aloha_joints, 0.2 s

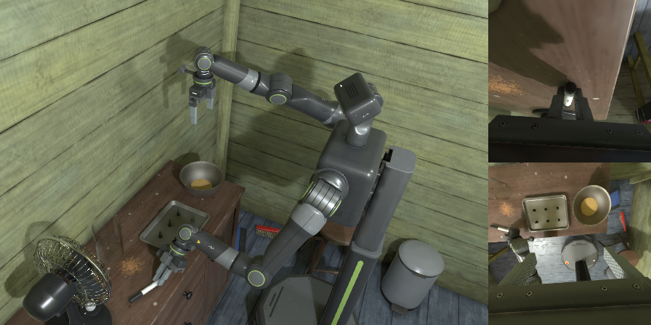R joints 121 -8 4 28 -115 34, 596 93 508, 0 0 -100, 0 -100 0, 110. L joints 17 21 85 -18 -87 -111, 545 484 18, 23 63 -75, -94 34 0, 16. Torso joints 740. Camera 17 1193 1287, 26 -73 -62, -91 -41 9
[0.297, 0.372, 1.487, -0.316, -1.526, -1.936, 0.14, 2.120, -0.144, 0.063, 0.484, -2.007, 0.589, 1.00, 0.740]

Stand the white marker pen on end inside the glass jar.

[0.304, 0.388, 1.535, -0.299, -1.577, -1.954, 0.00, 2.122, -0.144, 0.060, 0.484, -2.005, 0.588, 1.00, 0.740]
